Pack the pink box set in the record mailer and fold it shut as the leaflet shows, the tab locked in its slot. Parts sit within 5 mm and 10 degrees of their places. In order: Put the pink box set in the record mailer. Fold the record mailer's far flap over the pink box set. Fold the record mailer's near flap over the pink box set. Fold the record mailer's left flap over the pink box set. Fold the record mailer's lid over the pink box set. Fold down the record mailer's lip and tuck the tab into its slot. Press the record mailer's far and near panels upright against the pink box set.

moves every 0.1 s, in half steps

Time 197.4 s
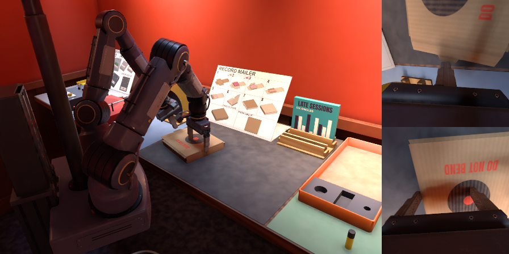C526 R497649511496600506444493582103e481541450 L472646551529594518422534448000e424521520

R500506502 L503526497
L500530500
L500526498
L499520496
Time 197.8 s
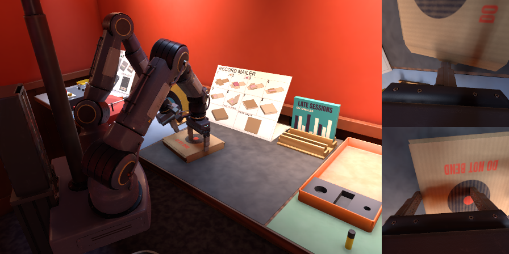C526 R497649511497600505444494583103e481541450 L472651551528594519421534448000e430524521

L501510496
L501502494495500497500
L501498494490500492500
L501498494483500488500
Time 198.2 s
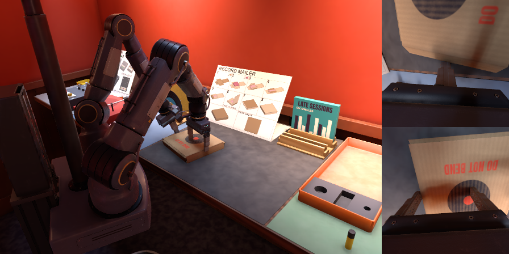C526 R497649511496600505444494583103e481541450 L473652550530594516422534447000e428525525

L502500491476500485500
L504500493474500484500
L504500493475500483500
L504500491475502481500e428536577
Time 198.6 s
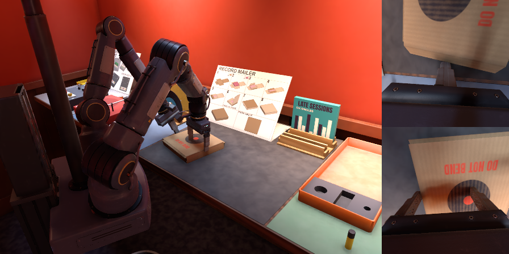C526 R497649511496600505444494583103e481541450 L473653549540592501426533441000e414529542

L504500491473502482500e431542572
L505500488471500480500e428550570
L505498488468500479500e427556567
L505498486466502477500e430562562
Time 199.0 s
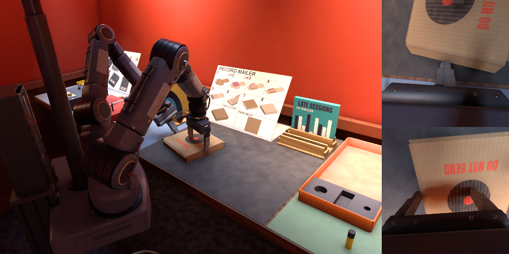C526 R497649511496600505444494583103e481541450 L474653549552584484430530435000e400539556

L505496486466502477500
R498506500497502497500 L507496484466502477500
L508494484466502477500
R496508501 L507490484468502479500
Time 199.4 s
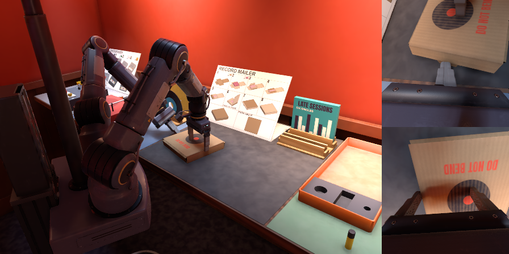C526 R498649511497600504444495583103e480541451 L474652548564569465434525429000e387551566

L505486486480500486500
L505486486
L504490489
L499496494503500503500
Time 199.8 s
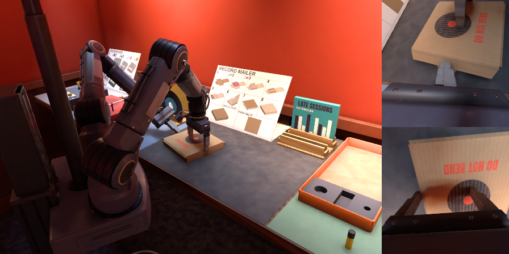C526 R497649511498600504444495583104e480541451 L475650547568562460436523427000e384555567

R498508499500500500500 L491498506515500511500
L485498516525502519500
L482490521532502523500
R498506499 L487482515532500523500
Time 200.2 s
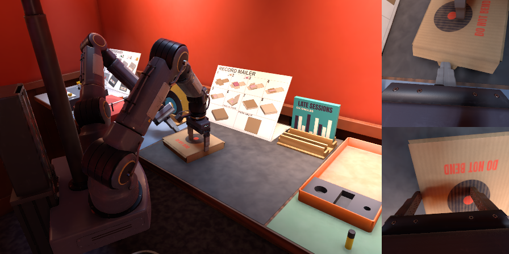C526 R497649511497600505444494583104e480541450 L473649550560574470433527431000e389544561

R498506499500500500500 L497480503534500523500
L504486491532500521500
L507502486531500519500
L505516488527498518500
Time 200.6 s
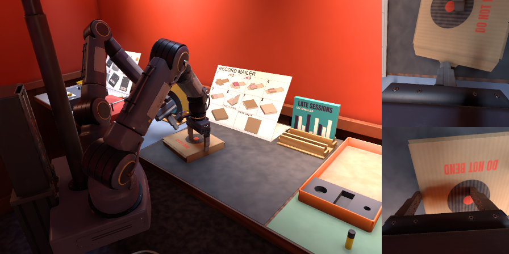C526 R497649511497600506444494583104e481541450 L473647549548587489429532438000e401531548

R498504499500500500500 L504524493522500513500
L504526493514500509500
R498504499502500501500 L501524494508500506500
R498502499 L501520494
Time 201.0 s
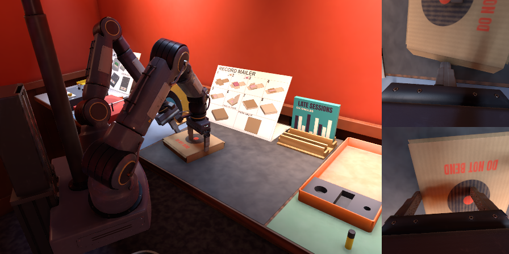C526 R497649511496600506444493583104e481541450 L474652548542591499427533441000e412530544

L500514492
L502508491500500500500
L504502489502500500500
L505500486503500503500
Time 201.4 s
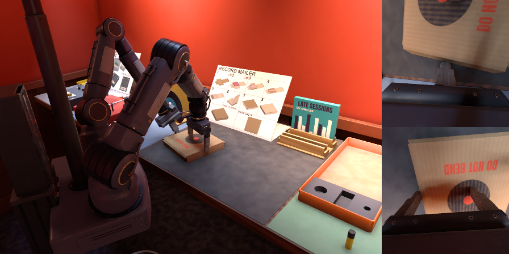C526 R497649511496600507444492583104e481541450 L474654548542591500427534441000e415530544

R498502500 L505502486506502507500
R498504500498500499500 L505502486510502508500
R496504501495500497500 L504502489512500507500
L504502489510500506500
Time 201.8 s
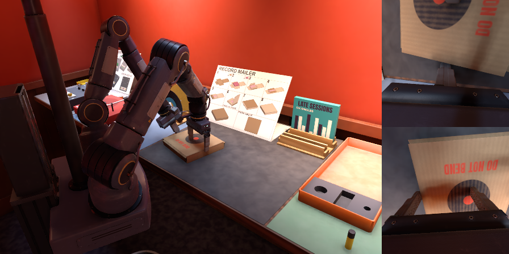C526 R497649511497600505444494583104e481541450 L475654547537593506425534443000e423528536

R496506501497502497500 L505502488505502505500
R496508501 L507502486
R496508501498500499500 L505502488
L503502493498500499500
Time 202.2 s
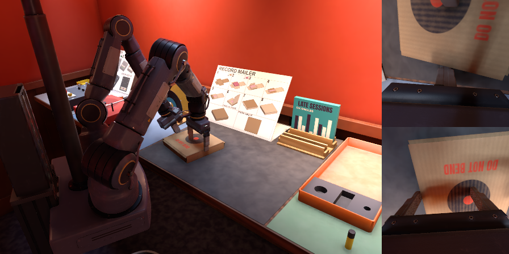C526 R497649511498600505444495583104e480541451 L476654546535593509424534444000e426527531

L496502501495500497500
R498508499500500500500 L492502508490502494500
R498506499 L487500515486502491500
R498506499500500500500 L484496520481500488500
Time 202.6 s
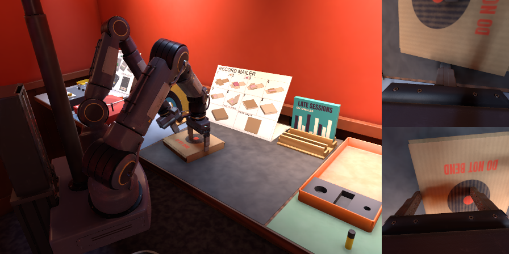C526 R497649511497600505444494583104e480541450 L475654547538592504425533443000e420529539

L484494520478500487500
L486494518478500485500
L491492514480500484500
hold
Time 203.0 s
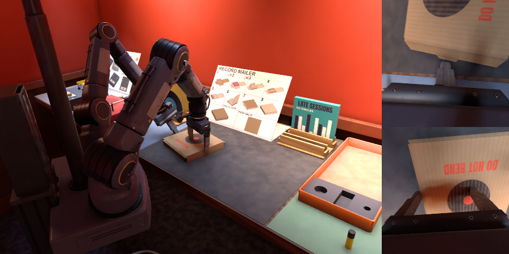C526 R497649512497600506444493583104e481541450 L472653551547588490428532438000e403536553

L498498500
hold
hold
hold
R500502498503500503500 L500498498502500501500
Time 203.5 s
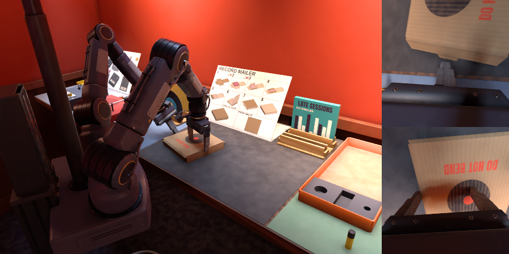C526 R497649512497600506444493583104e481541450 L472653552548587489429532437000e401537554

R502500500507500504500 L503496495507500504500
R502498500507500504500 L506496490
R501498498505500503500 L508498484
L510500481493500496500
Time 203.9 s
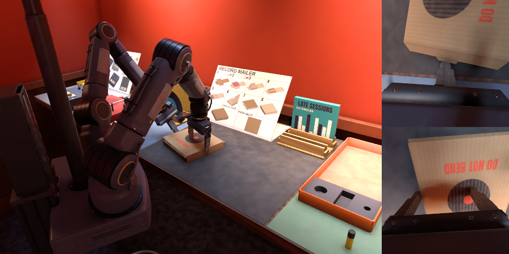C526 R498649512494599510444488582104e483541448 L473653551547588492428532438000e404535552

R500500498504500501500 L511498477486500491500
R500500498504500501500 L510498481478500487500
R500500498503502503500 L508498482475500483500
R500500498502502501500 L505498488470500478500
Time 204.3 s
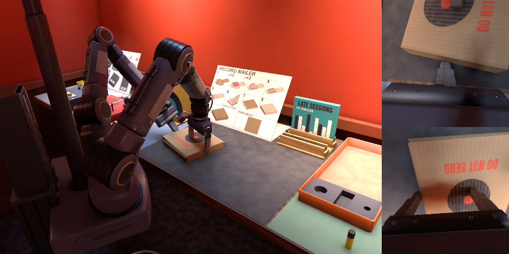C526 R498648512492599512445486582104e484540447 L475653547554582480431529434000e397542559

L504496491468500477500
R498502499498500499500 L503492495468500479500
R498504499495500497500 L501490496471500480500
R500506498492500494500 L501488498478500485500
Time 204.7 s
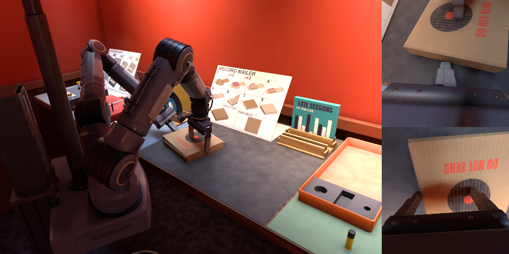C526 R498648512493599512445486582104e484540447 L476652546564567464435524428000e384556568

R499508496490500492500 L500488498485500487500
R499510496490500494500 L501486498492500494500
R498510499490500494500 L499488496
R498508499493500496500 L499488496
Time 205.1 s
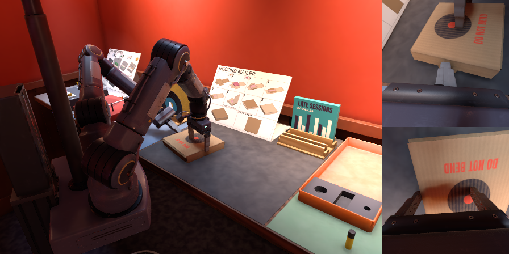C526 R498649512496600506445493583104e481541450 L476650546568561459436522426000e380559569

R499506496495500497500 L496490499
L498492500
L498494500502500501500
L492500510512500509500
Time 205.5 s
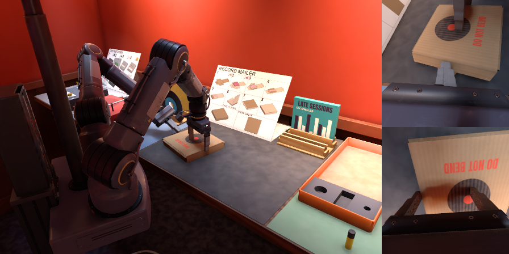C526 R498649512497600505444494583104e480541451 L475648547568562460436522427000e380557568

R499506496 L484504520525500517500
L483496523532500521500
L484488520534500523500
R499506496500500500500 L494482508534500523500
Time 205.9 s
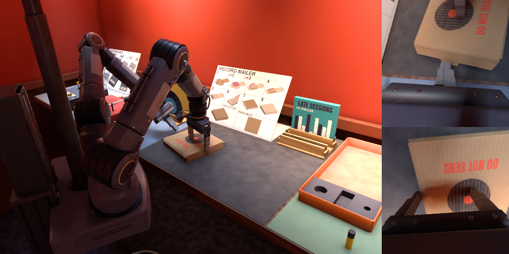C526 R498649512497600505444494583104e480541451 L472648551558577473432528432000e388543560

L500482498531500519500
L503486493519500512500
hold
hold
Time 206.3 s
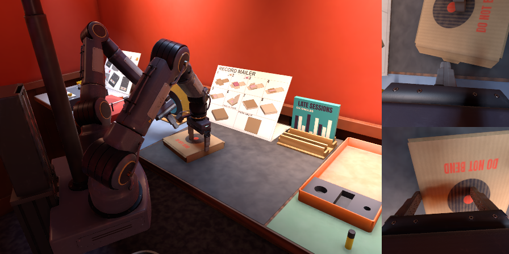C526 R498649512496600506444493583104e481541450 L473646551551585485430531436000e395534551

hold
R497504497500500500500 L497506503505500503500
L494514508510500506500
R499500496502500501500 L493522506508500506500
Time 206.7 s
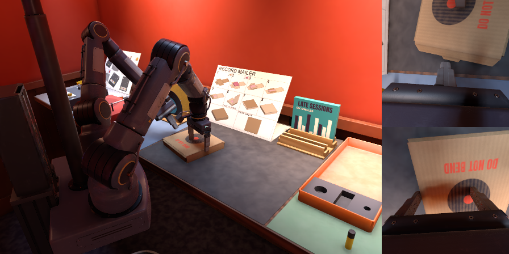C526 R498649512496600507444492583104e481541450 L472647552549586488429532437000e397534551

R499498496505500505500 L496524501505500505500
R499496496508500506500 L500524498
R499496496507500504500 L502518491
R499498496505500503500 L502512491
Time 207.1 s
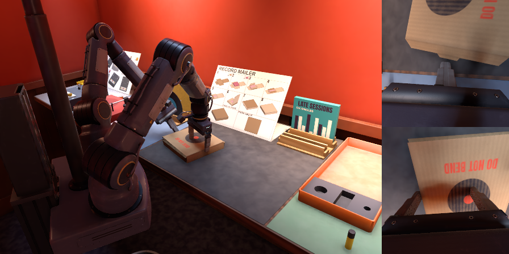C526 R498648512493599511445486582104e484541447 L472652552548587490429531437000e401536553

R499498496505500503500 L504506491
hold
hold
hold
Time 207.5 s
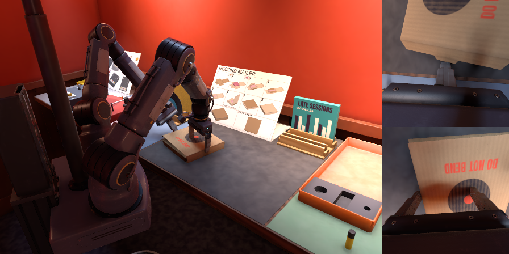C526 R498648512491599514445484582104e485540446 L473653551548587490429531437000e402536554

L502494491488500493500
R500498498500500500500 L507490484477502483500
R498498499502500501500 L508492482473500480500
L511498479475500481500
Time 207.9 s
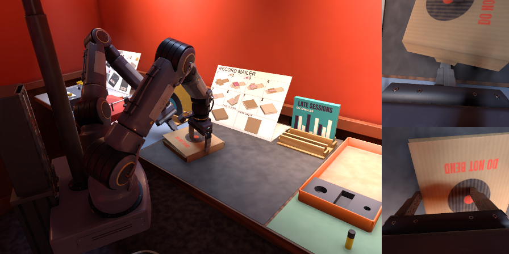C526 R498648512491599514445483582104e485540445 L474652549555581479431529434000e393543560

R500500498502500501500 L511500479485500487500
R500500498502500501500 L508498484492500494500
L505496488490502494500
R500502498500500498500 L502498491481502488500
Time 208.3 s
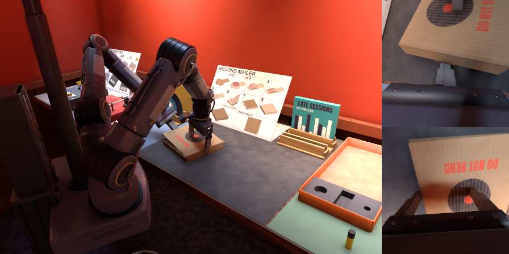C526 R498647512489598517445480581104e486540444 L476652546560575472433528431000e389549565

R498506499495500497500 L498496499474500484500
R498506499493500496500 L496492501471500480500
R498508499490500494500 L500488498470500478500
R498512499488500491500 L503488493470500478500
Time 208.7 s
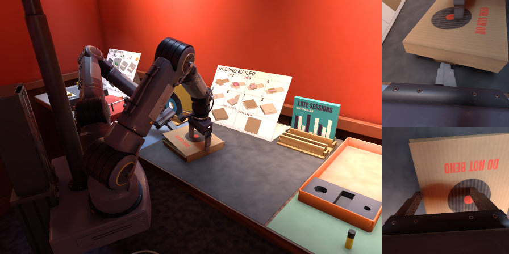C526 R498647512491599513445484582103e484540445 L475651547568560458436522426000e378562570

R498516499488500491500 L504486491
R498514499488500491500 L504484493495500497500
R498512499490500492500 L506482490505500503500
R498512499490500494500 L503486493510500506500
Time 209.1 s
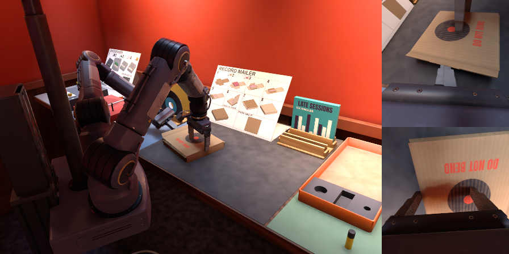C526 R498648512496600507444492583103e481541450 L476649546571554455437520425000e376565571

L501490496516500508500
L498492499522500513500
L492496508524500515500
R497510497498500499500 L482498521525500517500
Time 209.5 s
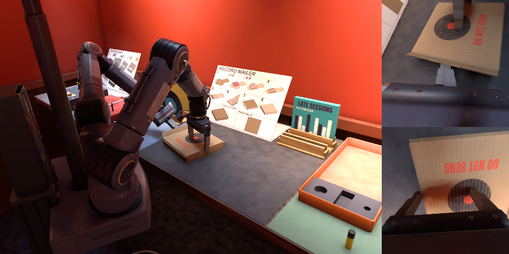C526 R498648512497600506444493583104e481541450 L475648547566566463435524428000e381555567

L480496527527500518500
L483490523532502521500
R498506499498500499500 L492486508532500523500
L498484499529500520500
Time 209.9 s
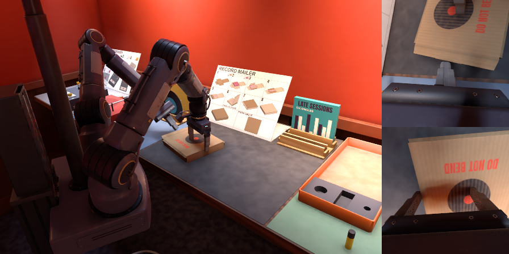C526 R498649512497600506444494583103e481541450 L472647551555581478431529434000e390540557

R500504498500500500500 L501486496521500511500
hold
hold
hold
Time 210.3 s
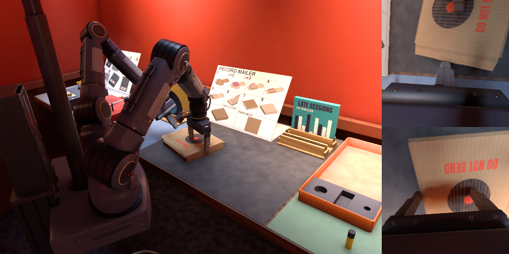C526 R498649512496600506444493583103e481541450 L472646551551585486429532437000e395534551

hold
hold
R498504499497500497500 L503512495510498508500
L506522490518498516500
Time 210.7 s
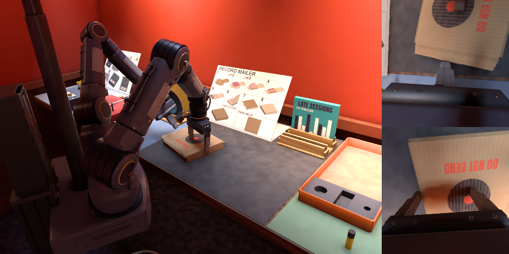C526 R498649512497600506444493583103e481541450 L472647551549586488429532437000e397533551

L509526488520500516500
R499506496498502499500 L507526488519500512500
L505526486517500512500
R500508498495500497500 L504522489517500512500
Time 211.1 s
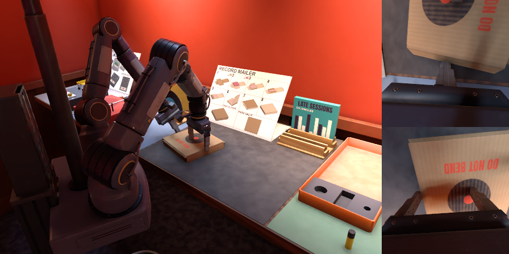C526 R498649512497600506445494583104e480541450 L474652549541591500426533441000e413529543

R500508498 L502518491517500512500
L503510493517500512500
L504504491515500511500
L504500489512500507500
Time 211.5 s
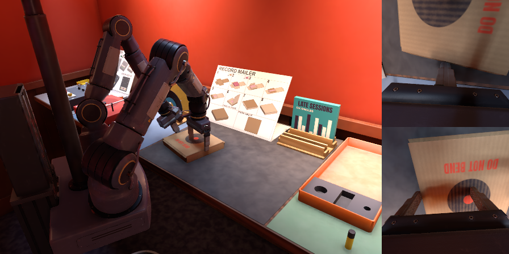C526 R498649512497600505444494583104e480541451 L475654548533594511424534445000e427527531

R498508499 L504500489507500504500
L504500489
L504500491498500500500
L502498491495500497500
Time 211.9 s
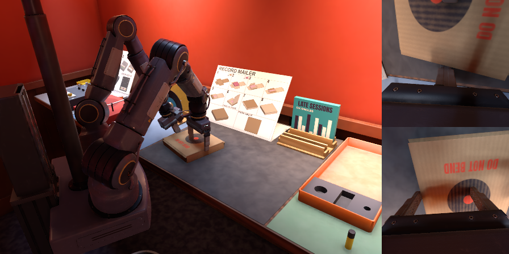C526 R498649512497600505444494583104e480541451 L476654547532594514423534445000e431526526

L504498491493502496500
R496508501 L504498489493502496500
hold
L502498491495500497500
